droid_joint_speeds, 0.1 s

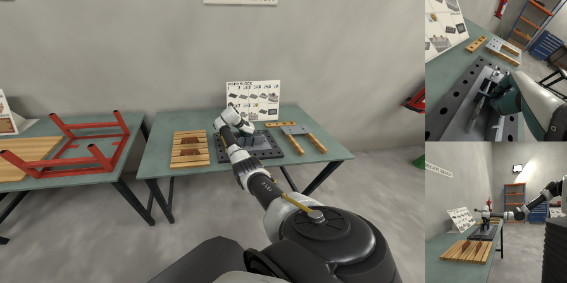R joints 45 23 50 -26 -93 103, 525 -567 77, 16 -14 -98, -46 -89 6, 0, tips 15 38 124, 23 52 126, 6 53 125, -10 43 56, -22 42 51. Torso joints 373. Base. Head -32 42. Camera 75 -49 636, 61 -39 -68, -53 -85 1

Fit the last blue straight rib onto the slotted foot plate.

[-0.01, -0.01, -0.03, 0.00, 0.03, 0.02, 1.00, 0.000, 0.000, 0.000, 0.000, 0.000, 0.000, 0.000, 0.000, 0.000, 0.000, 0.000, 0.000, 0.000, 0.000, 0.000, 0.000, 0.000, 0.000, 0.00, 0.00, 0.00]
